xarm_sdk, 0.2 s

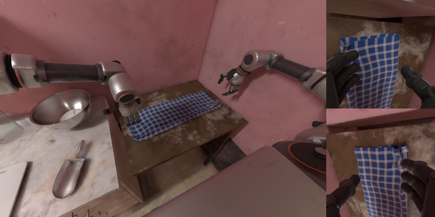R 532 -641 159, 37 0 -93, -93 0 -37, 69, tips 0 -44 145, 23 43 147, 0 42 147, -23 43 147. L 545 -41 160, 38 0 -93, 93 1 38, 69, tips 0 44 145, 23 -44 146, 0 -43 147, -23 -44 146. Base. Head -24 46. Camera 124 -33 603, 64 -28 -72, -41 -91 0
right.set_servo_cartesian([531.6, -641.0, 159.1, -158.0, -0.1, -90.0])
right.set_gripper_position(464)
right.move_thumb(0.0, -44.2, 144.9)
right.move_index(23.0, 43.2, 146.8)
right.move_middle(0.0, 42.3, 146.6)
right.move_ring(-23.0, 42.7, 146.9)
left.set_servo_cartesian([545.3, -41.4, 160.1, 158.0, 0.3, 90.6])
left.set_gripper_position(467)
left.move_thumb(0.0, 43.9, 145.1)
left.move_index(23.0, -43.6, 146.4)
left.move_middle(0.0, -43.1, 146.5)
left.move_ring(-23.0, -43.7, 146.3)
base.move(0.0, 0.0, 0.0)
head.move(-24.1, 45.9)

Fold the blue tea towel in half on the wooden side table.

finish()
